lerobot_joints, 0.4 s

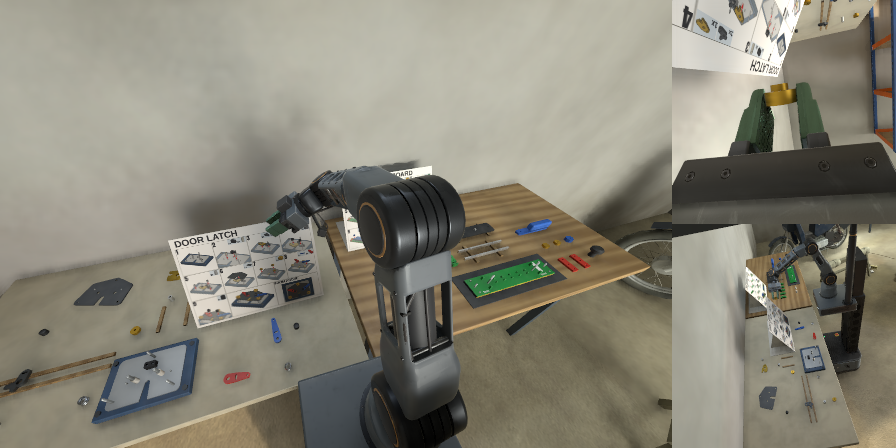R joints -5 19 103 63 64 67, 511 193 1175, 7 82 -57, -100 9 0, 25. Torso joints 582. Base. Camera 19 145 1615, 71 -19 -68, -26 -97 0
{"j1.pos": -5.2, "j2.pos": 18.8, "j3.pos": 103.4, "j4.pos": 63.3, "j5.pos": 64.5, "j6.pos": 67.0, "grip.pos": 26, "t1.pos": 582.1, "forward.pos": 0.0, "left.pos": 0.0, "turn_left.pos": 0.0}

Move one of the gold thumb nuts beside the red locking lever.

{"j1.pos": -13.5, "j2.pos": 18.7, "j3.pos": 116.0, "j4.pos": 72.5, "j5.pos": 55.8, "j6.pos": 55.8, "grip.pos": 0, "t1.pos": 582.1, "forward.pos": 0.2, "left.pos": 0.0, "turn_left.pos": 0.0}
